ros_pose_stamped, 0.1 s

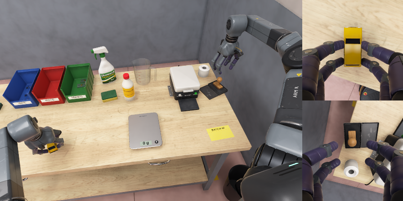R 434 -854 170, 0 0 -100, 40 92 0, 59, tips 22 -39 176, 22 39 176, -22 39 176, -22 -39 176. L 882 53 73, 28 -13 -95, -42 -91 0, 30, tips 22 25 175, 22 -25 175, -22 -27 175, -22 28 175. Camera 183 89 893, 44 -50 -74, -78 -62 -4
right_pose: {position: {x: 0.4344, y: -0.8540, z: 0.1702}, orientation: {x: -0.203, y: -0.979, z: 0.001, w: 0.001}}
right_gripper: {position: 0.0593}
right_thumb: {thumb_x: 0.0221, thumb_y: -0.0393, thumb_z: 0.1756}
right_index: {index_x: 0.0221, index_y: 0.0392, index_z: 0.1760}
right_middle: {middle_x: -0.0221, middle_y: 0.0389, middle_z: 0.1761}
right_ring: {ring_x: -0.0221, ring_y: -0.0394, ring_z: 0.1756}
left_pose: {position: {x: 0.8820, y: 0.0525, z: 0.0732}, orientation: {x: 0.964, y: -0.215, z: 0.154, w: 0.032}}
left_gripper: {position: 0.0300}
left_thumb: {thumb_x: 0.0221, thumb_y: 0.0246, thumb_z: 0.1746}
left_index: {index_x: 0.0221, index_y: -0.0246, index_z: 0.1746}
left_middle: {middle_x: -0.0221, middle_y: -0.0274, middle_z: 0.1753}
left_ring: {ring_x: -0.0221, ring_y: 0.0283, ring_z: 0.1755}

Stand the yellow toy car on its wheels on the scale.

right_pose: {position: {x: 0.4346, y: -0.8539, z: 0.1701}, orientation: {x: -0.203, y: -0.979, z: 0.001, w: 0.001}}
right_gripper: {position: 0.0596}
right_thumb: {thumb_x: 0.0221, thumb_y: -0.0386, thumb_z: 0.1762}
right_index: {index_x: 0.0221, index_y: 0.0391, index_z: 0.1761}
right_middle: {middle_x: -0.0221, middle_y: 0.0393, middle_z: 0.1762}
right_ring: {ring_x: -0.0221, ring_y: -0.0388, ring_z: 0.1762}
left_pose: {position: {x: 0.8786, y: 0.0474, z: 0.0733}, orientation: {x: 0.964, y: -0.215, z: 0.154, w: 0.033}}
left_gripper: {position: 0.0151}
left_thumb: {thumb_x: 0.0221, thumb_y: 0.0165, thumb_z: 0.1720}
left_index: {index_x: 0.0221, index_y: -0.0126, index_z: 0.1706}
left_middle: {middle_x: -0.0221, middle_y: -0.0108, middle_z: 0.1696}
left_ring: {ring_x: -0.0221, ring_y: 0.0109, ring_z: 0.1696}
